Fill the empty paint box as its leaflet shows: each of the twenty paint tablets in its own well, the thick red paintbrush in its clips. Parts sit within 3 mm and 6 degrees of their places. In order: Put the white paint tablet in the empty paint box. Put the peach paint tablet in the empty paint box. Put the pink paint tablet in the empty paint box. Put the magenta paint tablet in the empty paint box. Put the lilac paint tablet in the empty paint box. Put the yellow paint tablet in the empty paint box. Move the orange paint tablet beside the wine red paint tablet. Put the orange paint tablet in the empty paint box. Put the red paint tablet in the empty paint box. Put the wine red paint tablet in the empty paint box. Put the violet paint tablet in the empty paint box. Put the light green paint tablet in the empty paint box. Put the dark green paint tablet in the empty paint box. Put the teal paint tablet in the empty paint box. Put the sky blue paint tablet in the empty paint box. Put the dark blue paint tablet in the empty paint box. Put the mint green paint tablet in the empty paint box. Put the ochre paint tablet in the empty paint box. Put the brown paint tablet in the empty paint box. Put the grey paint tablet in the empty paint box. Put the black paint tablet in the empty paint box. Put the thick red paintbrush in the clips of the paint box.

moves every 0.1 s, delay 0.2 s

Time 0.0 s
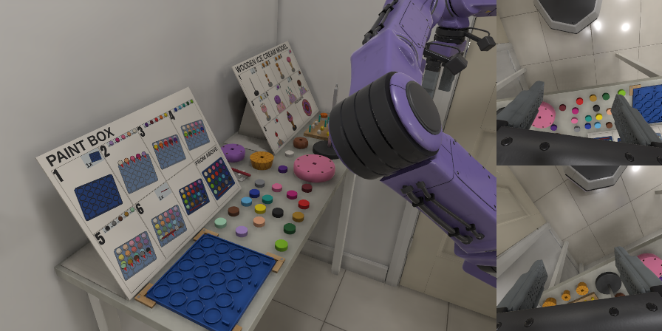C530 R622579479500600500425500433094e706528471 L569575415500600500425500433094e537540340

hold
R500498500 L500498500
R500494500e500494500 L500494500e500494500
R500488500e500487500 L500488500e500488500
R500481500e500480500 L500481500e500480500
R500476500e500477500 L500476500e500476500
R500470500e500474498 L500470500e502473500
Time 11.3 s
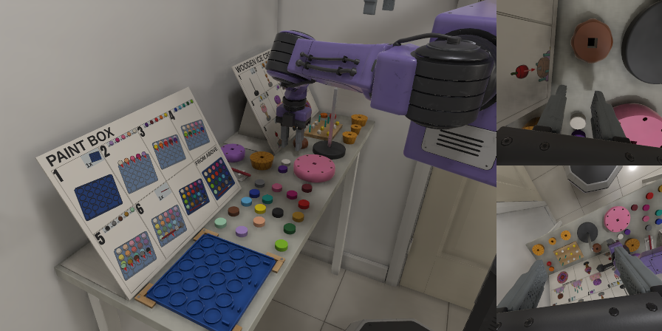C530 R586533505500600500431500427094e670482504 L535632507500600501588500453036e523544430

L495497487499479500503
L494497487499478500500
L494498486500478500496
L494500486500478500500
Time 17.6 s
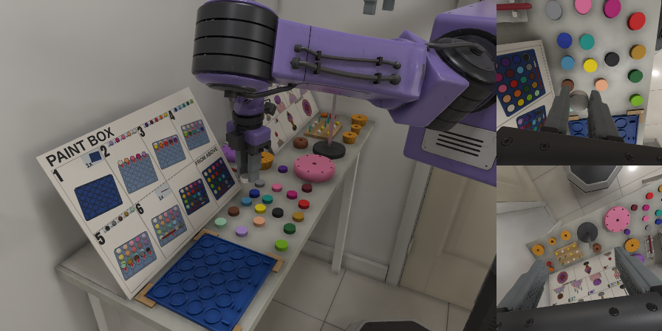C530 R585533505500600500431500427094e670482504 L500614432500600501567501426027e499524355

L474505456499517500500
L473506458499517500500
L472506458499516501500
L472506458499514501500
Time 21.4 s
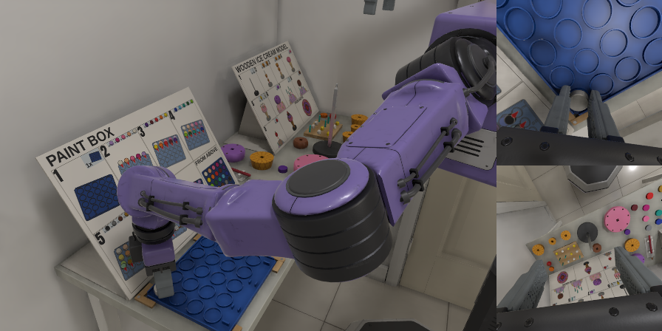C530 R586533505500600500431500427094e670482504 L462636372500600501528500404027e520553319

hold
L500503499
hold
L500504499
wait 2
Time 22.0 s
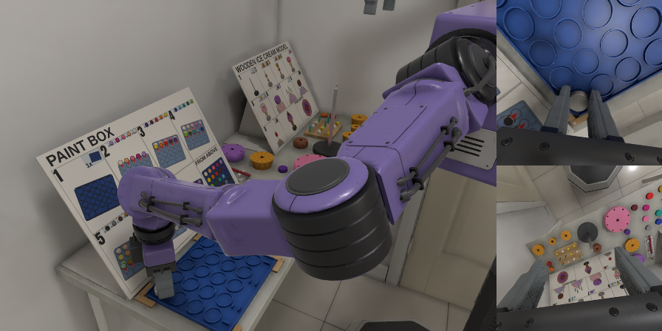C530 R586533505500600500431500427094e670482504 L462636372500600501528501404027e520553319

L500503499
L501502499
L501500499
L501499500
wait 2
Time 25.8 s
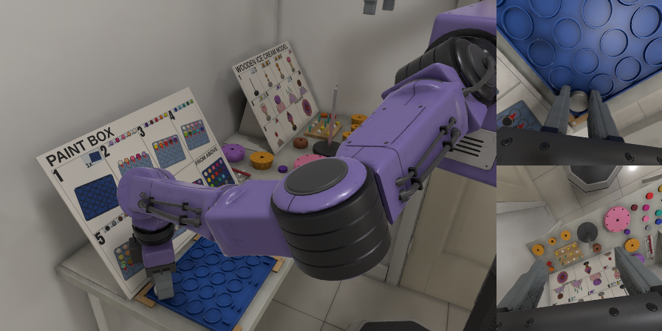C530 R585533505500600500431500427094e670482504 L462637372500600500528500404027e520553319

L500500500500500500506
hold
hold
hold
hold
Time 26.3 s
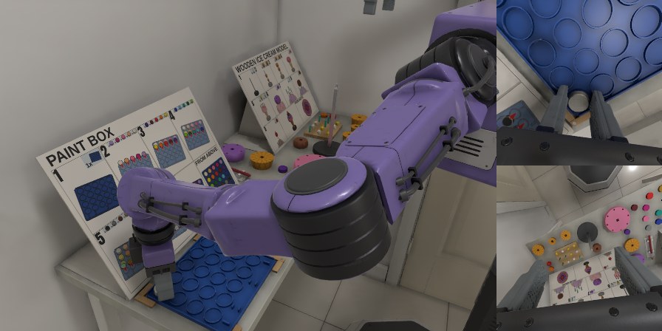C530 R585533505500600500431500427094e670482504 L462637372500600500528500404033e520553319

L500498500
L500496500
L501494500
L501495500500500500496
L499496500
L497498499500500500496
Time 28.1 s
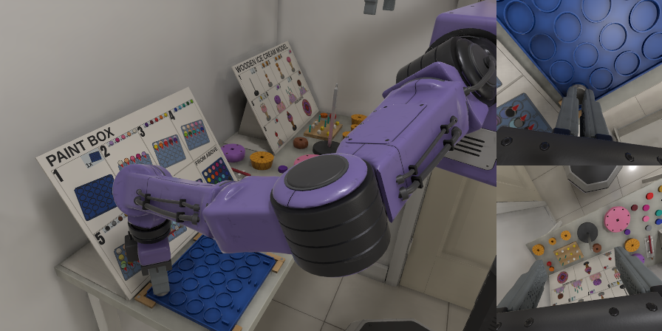C530 R586533505500600500431500427094e670482504 L460635372500600500528500404010e520552319

L501507500
hold
hold
L501507500500500499500
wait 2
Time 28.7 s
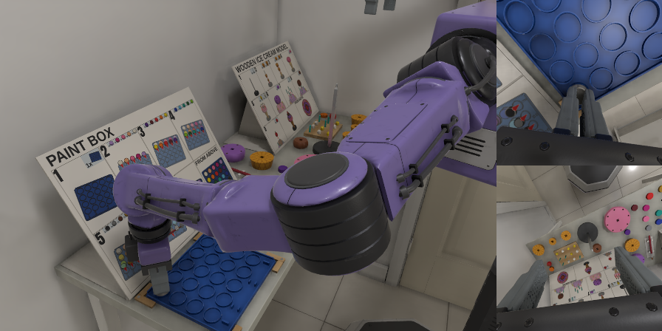C530 R586533505500600500431500427094e670482504 L460635372499600500528500404010e519552319

L501509500
Le501504500
L500510500
hold
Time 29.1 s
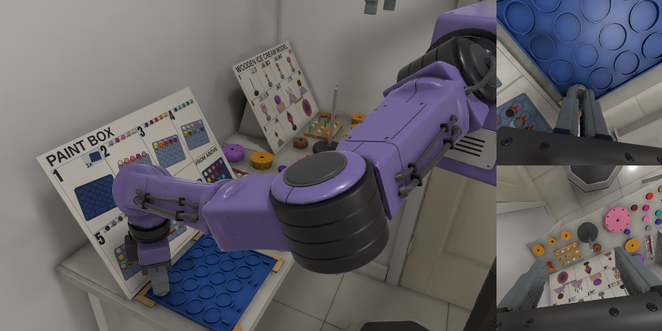C530 R586533505500600500431500427094e670482504 L460635372500600500528500404010e519551320

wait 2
L501511500
L501512500
L501513500
hold
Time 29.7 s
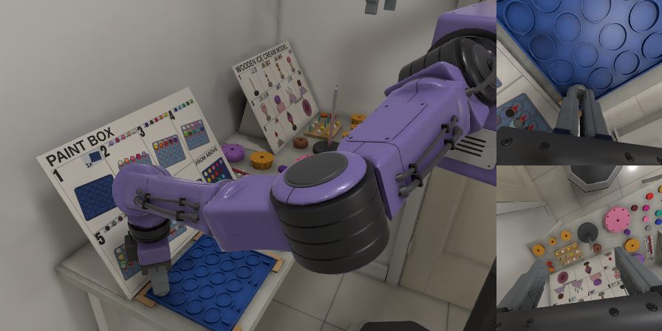C530 R586533505500600500431500427094e670482504 L460635372500600500528500404010e519552320

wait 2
L501509500
L500506500
L500503500
L501500500500500500516
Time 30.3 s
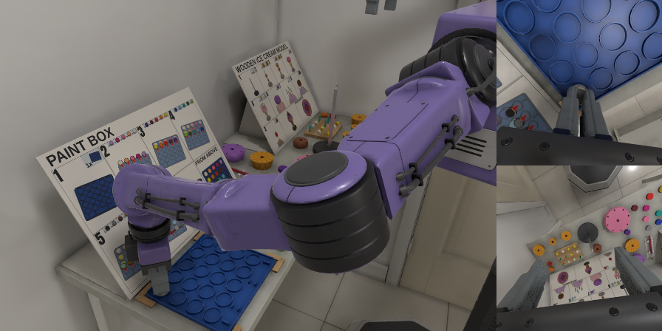C530 R587533505499600500431500427094e670482504 L460635372500600500528500404010e519552320

L502498500
L503497501500500500508
L504498501
L504499501
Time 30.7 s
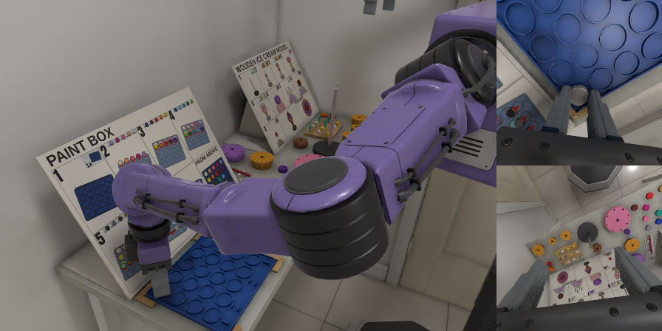C530 R585533505500600500431500427094e670482504 L461635372500600500528500404026e520553319

L503502500
L501505500
L500507501
L499506501
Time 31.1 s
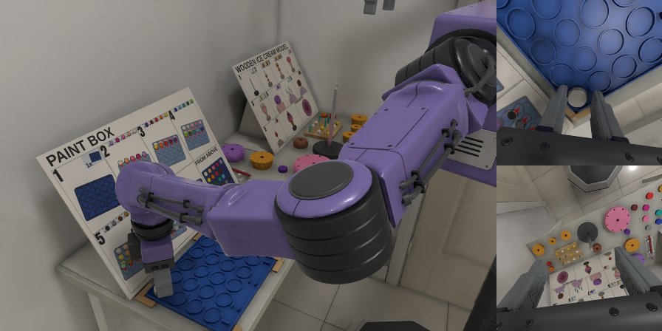C530 R586533505500600500431500427094e670482504 L462634372500600500528500404034e521553319

hold
hold
hold
L501500500500500500496
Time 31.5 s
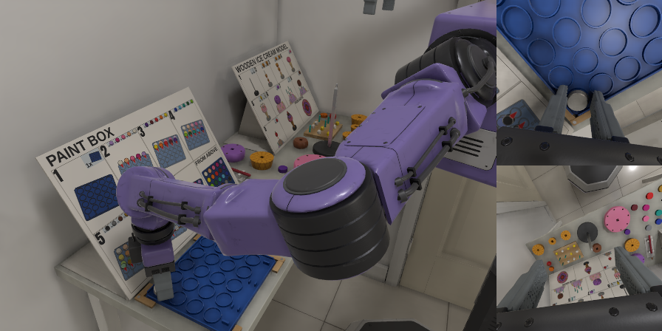C530 R585533505500600500431500427094e670482504 L462637372500600500528500404034e520553319

hold
L500501501500500500496
hold
L500501500500500500496
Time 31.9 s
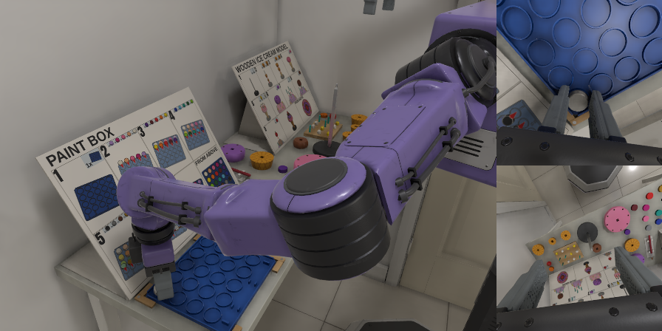C530 R585533505500600500431500427094e670482504 L462636372500600500528500404030e520553319

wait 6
L500500500
hold
L500499501
hold
hold
L500499500
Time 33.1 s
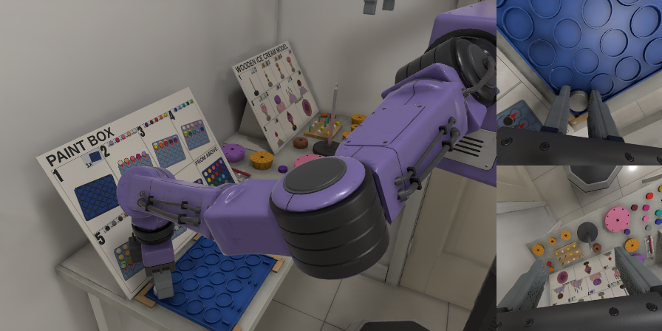C530 R585533505500600500431500427094e670482504 L462636372500600500528500404027e520552319

hold
L500498499
L500498499
L500498500
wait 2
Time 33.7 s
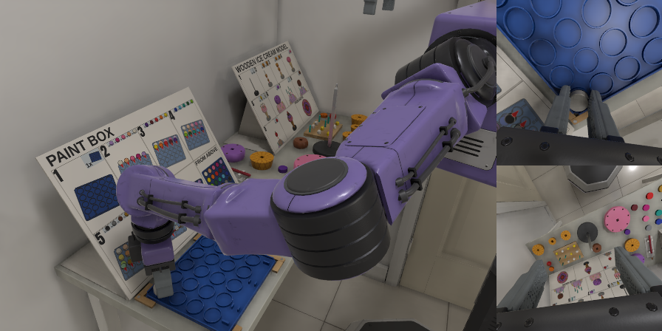C530 R585533505500600500431500427094e670482504 L462636372500600500528500404027e520553319

L500498500
L500497500
hold
L501500500
L501502500
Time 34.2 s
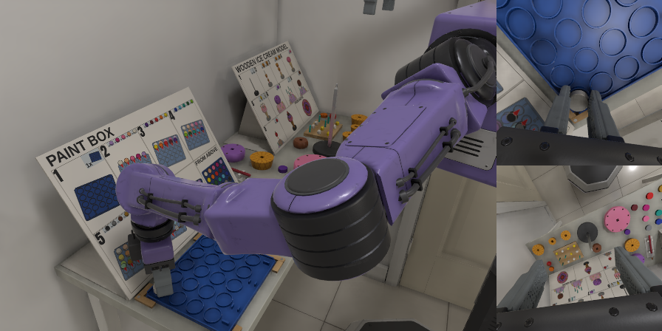C530 R585533505500600500431500427094e670482504 L462635372500600500528500404027e520553319

L501504500
L500505500
L499504500
L500504500
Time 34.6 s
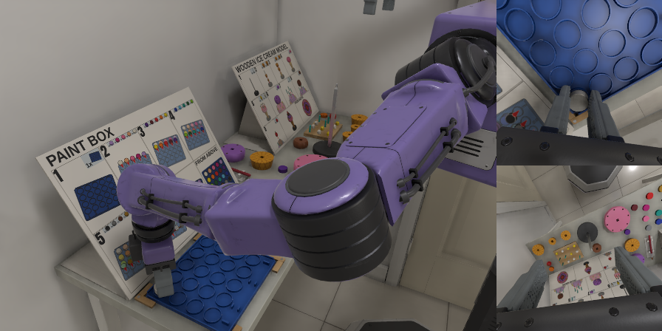C530 R585533505500600500431500427094e670482504 L462636372500600500528500404027e520553319

L500503500
hold
hold
L500502500
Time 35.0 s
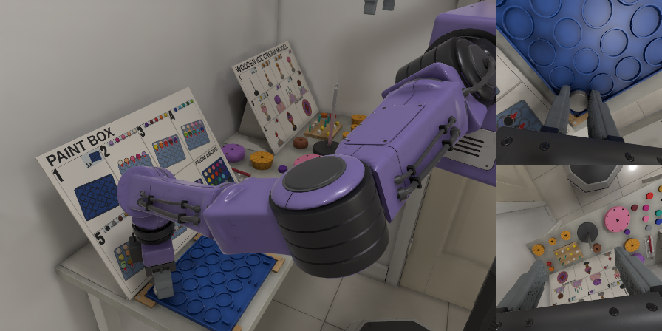C530 R586533505500600500431500427094e670482504 L462637372500600500528500404027e520552319

L500501500
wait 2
L500501500500500500515
L500501500500500500506
L500500500500500500496
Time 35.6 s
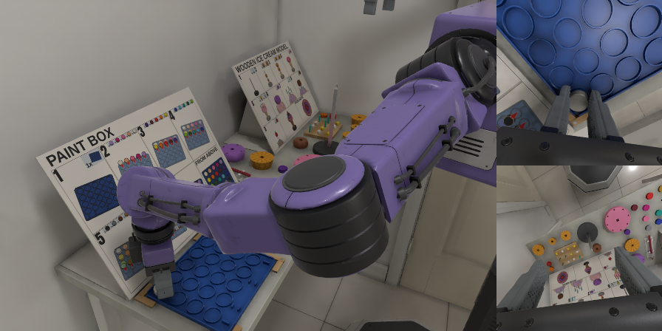C530 R586533505500600500431500427094e670482504 L462637372500600500528500404032e520552319

hold
L500500500500500500496
hold
hold
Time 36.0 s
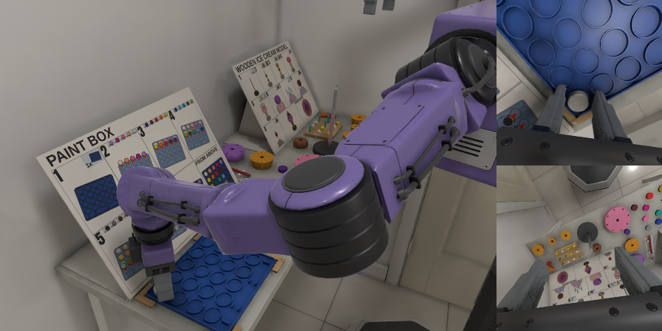C530 R585533505500600500431500427094e670482504 L462637372500600500528500404038e520552319

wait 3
L501495501
L501489502
L504482505
L509479508
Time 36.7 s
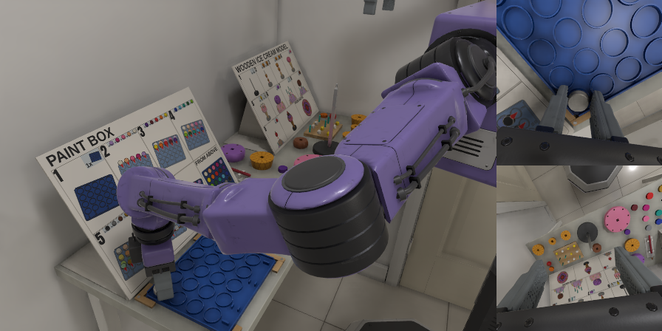C530 R585533505500600500431500427094e670482504 L462636372500600500528500404033e520552319

L517480516500501500500
L523485523
L527490530500502500500
L530493535500502500504
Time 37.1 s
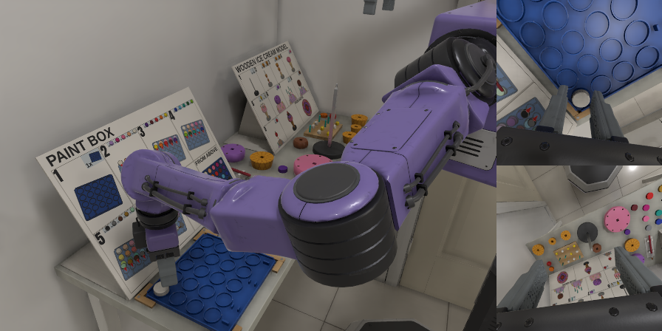C530 R585533505500600500431500427094e670482504 L465629375500600500528500404033e522553318

L533496538
L536498540500502499497
L538498540501502499500
L538497539501503500500
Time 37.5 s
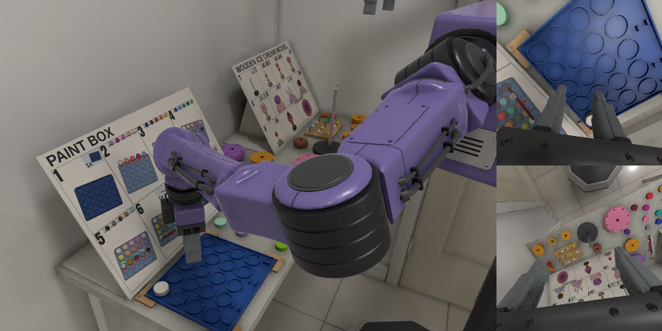C530 R585533505500600500431500427094e670482504 L475626387500600500526500403037e520551319

L538498539
L537500539500502500500
L536503539500502499500
L535505538501502499500
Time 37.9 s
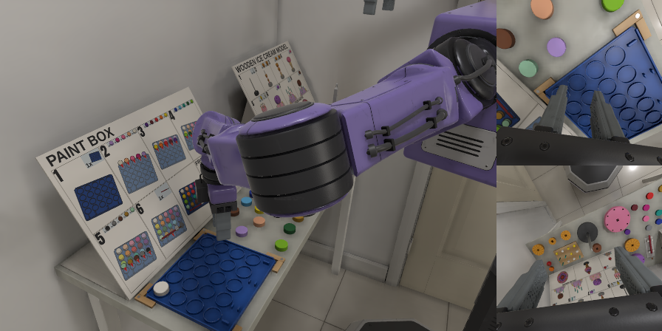C530 R585533505500600500431500427094e670482504 L489626402499600500523500403035e511539327

L533506534501502499500
L530507529
L525510523
L519514518
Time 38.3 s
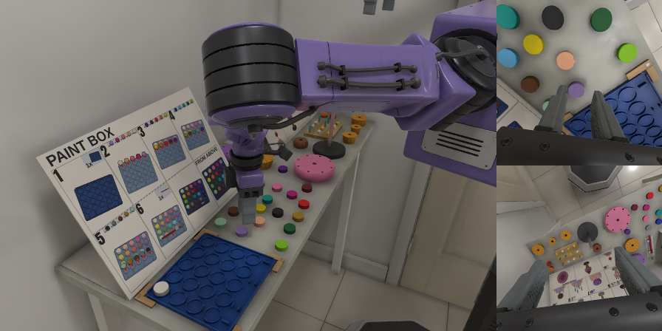C530 R585533505500600500431500427094e670482504 L502627415499600499521499402035e501527345

L512515512
L505514507
L501509503
hold
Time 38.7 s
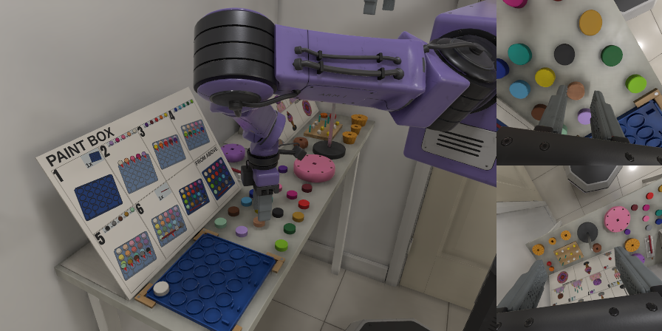C530 R586533505500600500431500427094e670482504 L510632422500600499520499402035e498526357

L500501500501501500500
hold
hold
L499501500
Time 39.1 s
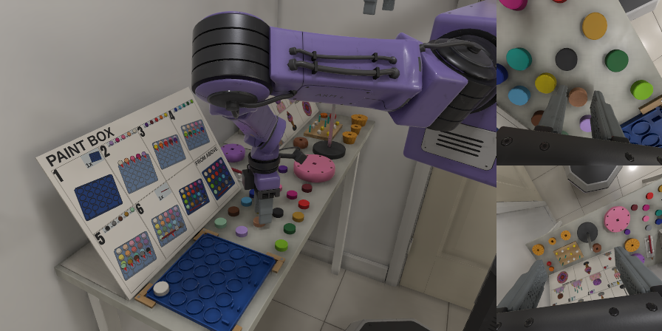C530 R585533505500600500431500427094e670482504 L510634423500600500520500402035e497527358

L498503500
L498506499
L498508499
L499507499
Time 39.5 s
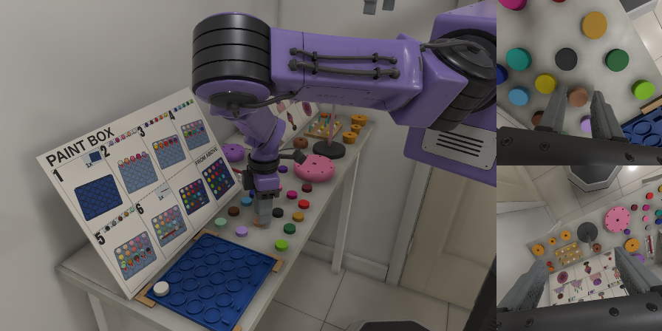C530 R585533505500600500431500427094e670482504 L510634423500600500519500402035e497528358

L499505500
hold
L500502500
hold
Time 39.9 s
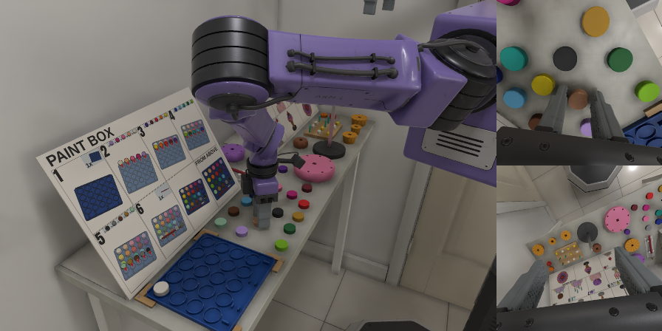C530 R585533505500600500431500427094e670482504 L509637423500600500519500402035e497529359

L500501500500500500496
L500500500
L500500500500500500496
hold
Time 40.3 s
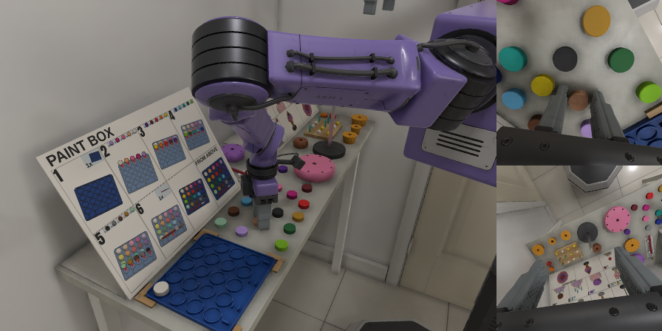C530 R585533505500600500431500427094e670482504 L509637423500600500519500402030e497529359

L500499500500500500496
hold
hold
hold
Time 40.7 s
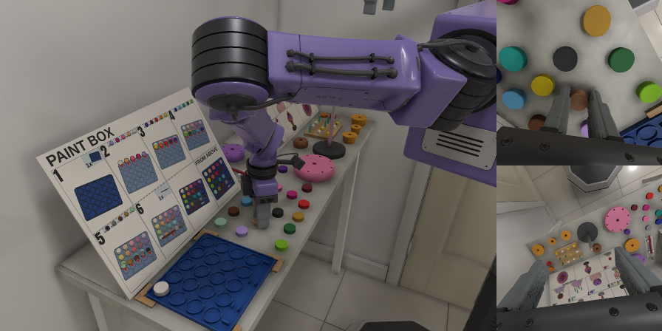C530 R585533505500600500431500427094e670482504 L509637423500600500519500402027e497529359

L500495500
L499489500
L497481497
L492477493500499500500
L484478485
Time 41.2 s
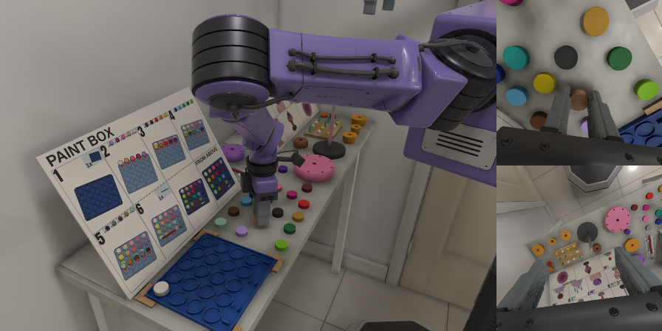C530 R585533505500600500431500427094e670482504 L509635423500600500519500402027e497528358

L476481478499498500500
L469486470499498500500
L466489464499498500500
L464494461500498500500
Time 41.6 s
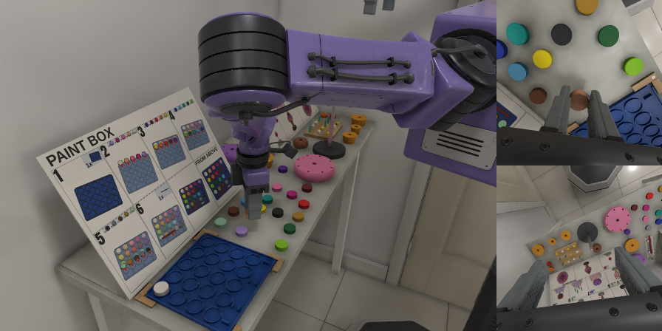C530 R586533505500600500431500427094e670482504 L502627417500600501521501402027e500526348

L462498461499497500500
L461500462499497501500
L461501463499497501500e528552467
L463503464499498500500
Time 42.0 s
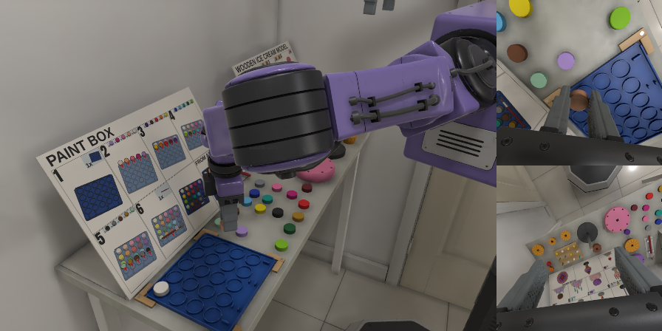C530 R586533505500600500431500427094e670482504 L489625403501600501524501403027e508533331

L465505462498497500500
L467506464
L470506468499498501500
L475509475
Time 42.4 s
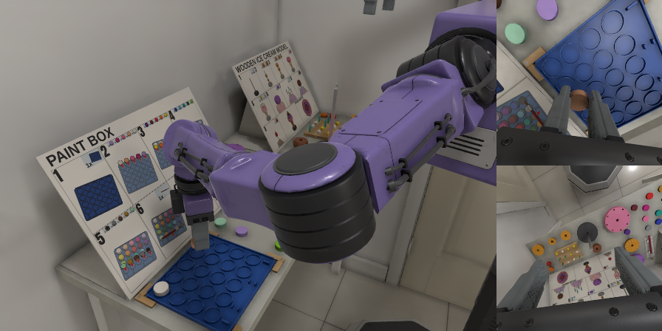C530 R585533505500600500431500427094e670482504 L476626390501600501527501404027e517549321

L481514481
L489517489
L495516494
L499510498
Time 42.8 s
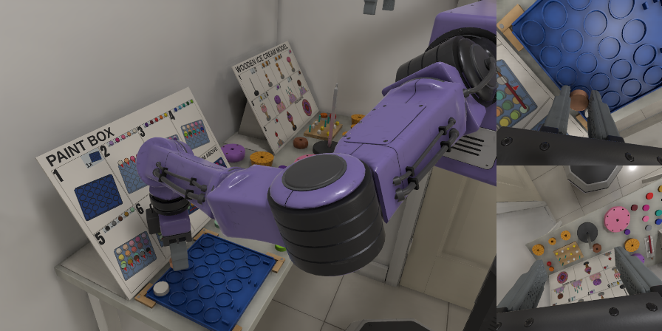C530 R585533505500600500431500427094e670482504 L467630382500600500528500404027e519552320

hold
L500501500
hold
hold
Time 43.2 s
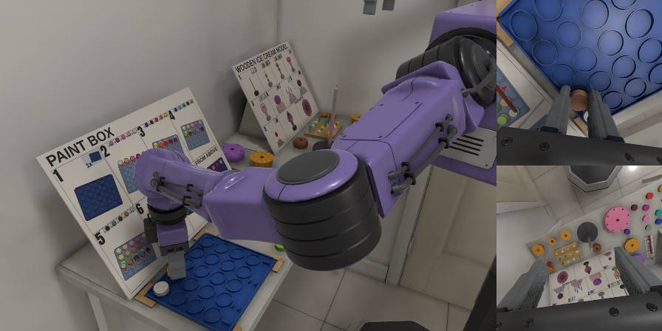C530 R585533505500600500431500427094e670482504 L467633381500600500528500404027e518551320

L499501500
L498503500e499501501
L498504500
L499505500
L500506500
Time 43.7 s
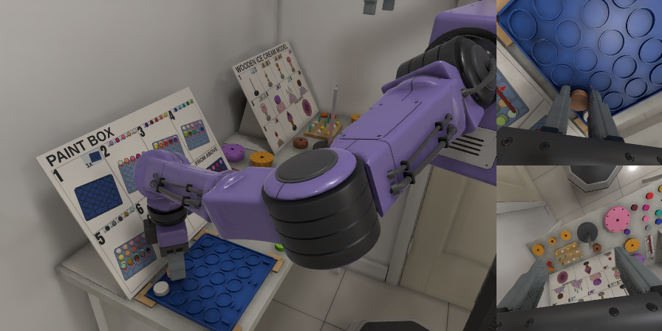C530 R585533505500600500431500427094e670482504 L466634381500600500528500404027e518551321

L501507499
L500506500
L500505499
hold
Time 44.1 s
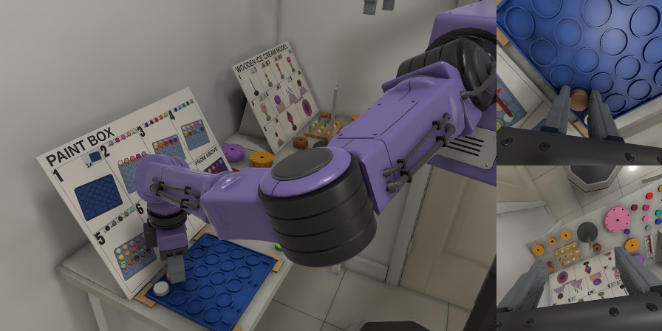C530 R585533505500600500431500427094e670482504 L466636381500600500528500404027e517551321

hold
L501503499
L501502499
hold
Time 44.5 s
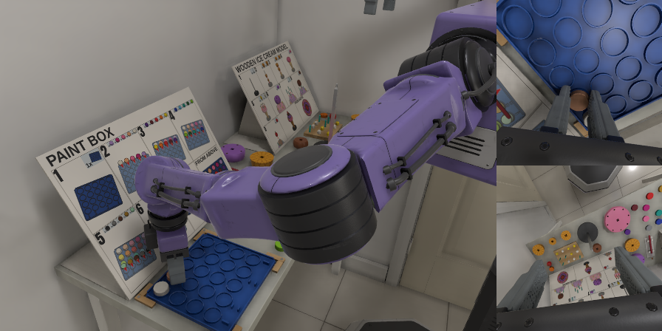C530 R586533505500600500431500427094e670482504 L466637381500600500528500404027e517551322

hold
hold
L501502499500500500515
L501502499500500499507
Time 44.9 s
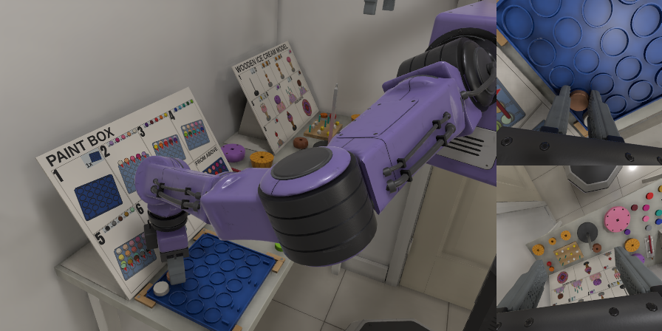C530 R586533505500600500431500427094e670482504 L466637381500600500528500404027e517551321

L500501500500500500496
hold
L500501500500500500497
hold
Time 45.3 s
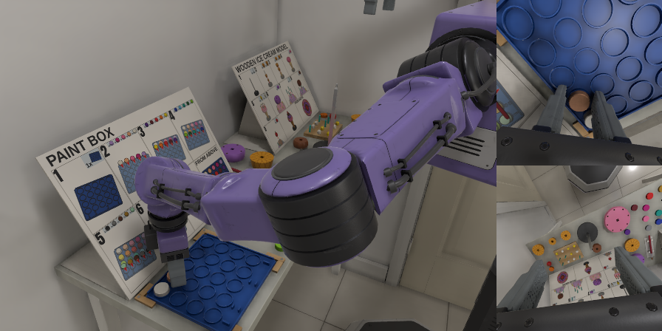C530 R586533505500600500431500427094e670482504 L466637380500600500528500404037e517551321

hold
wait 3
L500496500
L500491501
L502484504
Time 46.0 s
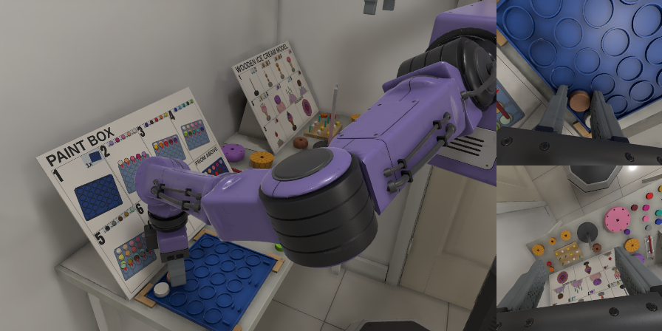C530 R586533505500600500431500427094e670482504 L466637381500600500528500404034e517551321

L505481508
L512481516500499500500
L517484523
L521488531500498500500
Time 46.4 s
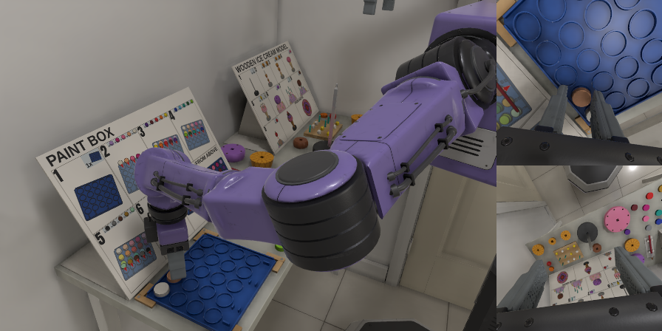C530 R585533505500600500431500427094e670482504 L467632382500600501528501404034e518551320

L523492535500497500500e477460520
L527493538500496500500e472449529
L530494541500495499500
L532495544500495499500
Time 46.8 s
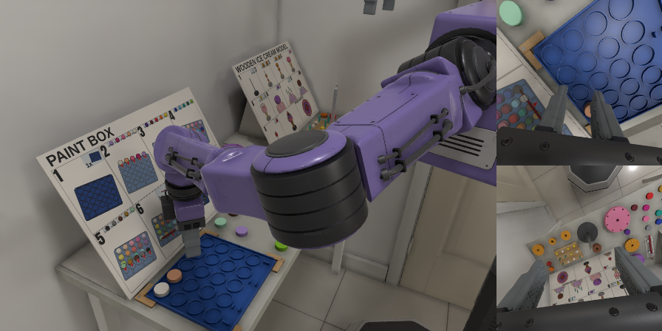C530 R585533505500600500431500427094e670482504 L474627392499600500530500405034e514544324

L532497546501495499500
L532499547501495500500
L533500548501494500500
L535500548501494499500
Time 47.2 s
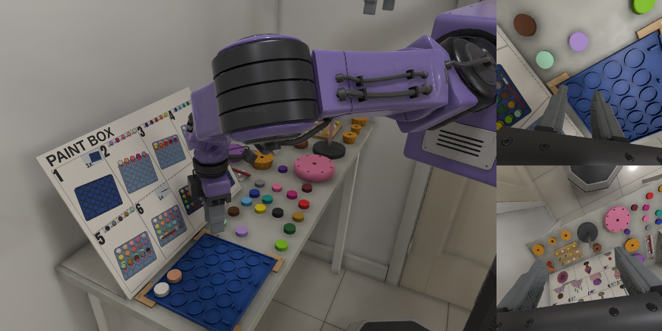C530 R586533505500600500431500427094e670482504 L485625407500600499536499407034e504528338

L536500548501494499500
L535501547501495499500
L535502546501495500500
L534502544501495500500
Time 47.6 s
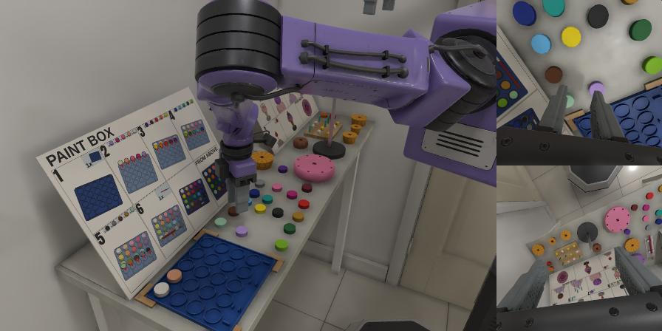C530 R585533505500600500431500427094e670482504 L497626424500600499543499410034e499523356

L533502543502495500500
L531503541502496499500
L529504539501496499500
L526505536
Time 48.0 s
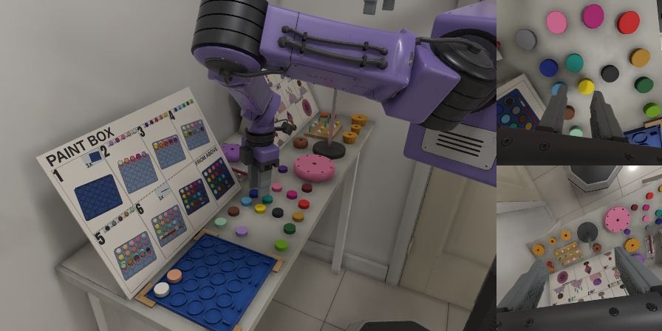C530 R585533505500600500431500427094e670482504 L509626440500600499549499413034e497522374

L523507533501498500500
L519510527
L514513521
L508514512
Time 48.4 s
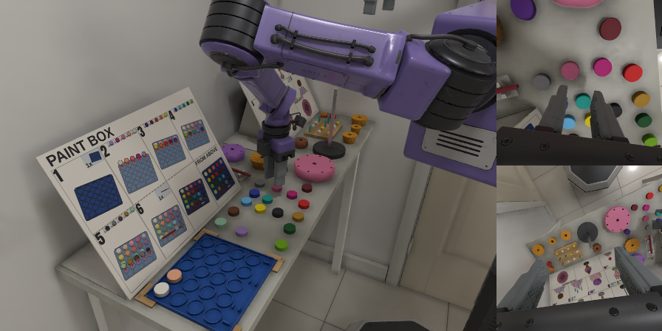C530 R585533505500600500431500427094e670482504 L519628453500600499552499415034e498524389

L503513505
L501509500
hold
hold
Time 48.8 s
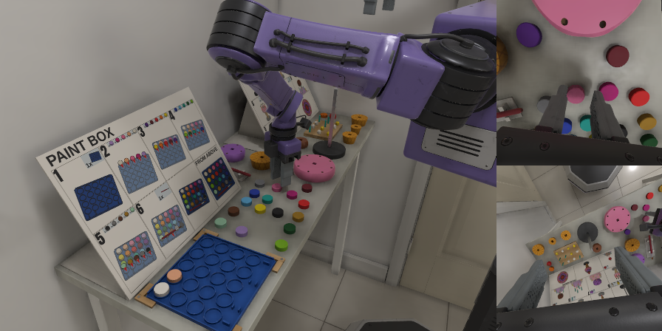C530 R586533505500600500431500427094e670482504 L523633459500600500553500415034e499528396

hold
L498502501
L497505502
L496507502
